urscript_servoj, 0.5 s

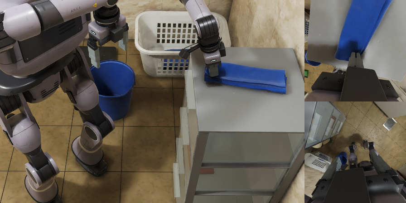R joints 125 -1 -97 87 126 -85 85, 336 61 440, 0 0 -100, 0 -100 0, 94. L joints 64 55 -61 94 -118 97 -97, 496 381 253, 14 20 -97, 77 -64 -2, 3. Torso joints 378. Camera 1005 -475 1258, -43 47 -77, 71 70 3
servoj([2.1858, -0.0230, -1.6953, 1.5248, 2.1934, -1.4835, 1.4803]) # right
rq_move(0) # right
servoj([1.1122, 0.9631, -1.0593, 1.6471, -2.0657, 1.6999, -1.7016]) # left
rq_move(247) # left
set_torso([0.378])

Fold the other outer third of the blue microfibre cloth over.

servoj([2.1100, 0.0493, -1.7666, 1.6332, 2.0866, -1.1702, 1.5195]) # right
rq_move(103) # right
servoj([1.1414, 0.9698, -1.0489, 1.6552, -2.0459, 1.7297, -1.7248]) # left
rq_move(120) # left
